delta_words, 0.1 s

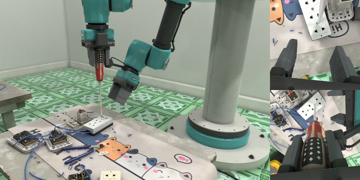R -117 139 703, 0 100 0, 89 0 46, 35. L -63 280 736, -44 83 -34, -48 10 87, 56. Camera 660, 0 32 95, 100 -1 0

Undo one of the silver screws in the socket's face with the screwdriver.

R down 2 near 3 tipaway 0 close 35 L right 0
